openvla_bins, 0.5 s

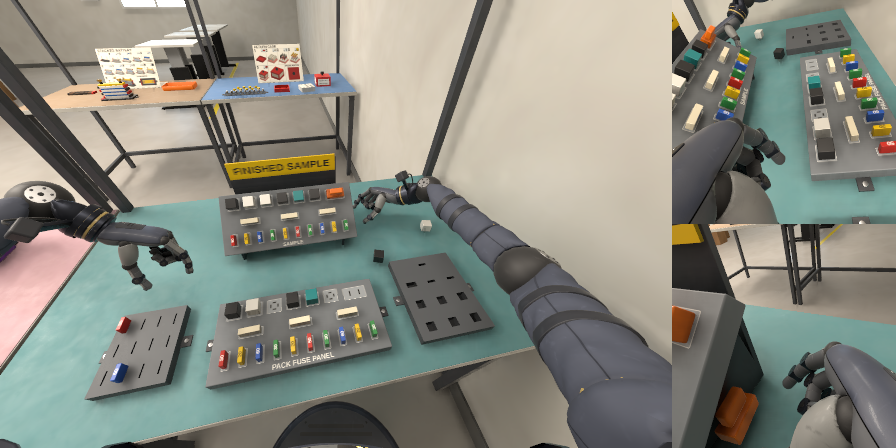R 83 -39 752, -67 68 30, -38 -66 65, 41, tips 15 8 124, 15 85 125, 6 43 74, -10 40 66, -21 39 60. L -354 109 472, 20 90 38, -87 34 -35, 42, tips 15 -8 124, 15 -86 125, 6 -44 74, -10 -40 66, -22 -39 59. Base. Head 0 45. Camera 551, 0 -71 -71

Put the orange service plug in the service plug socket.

117 137 127 126 127 127 109 128 128 128 128 128 128 128 128 128 128 128 128 128 128 128 128 128 128 128 128 128 110 128 128 128 128 128 128 128 128 128 128 128 128 128 128 128 128 128 128 128 128
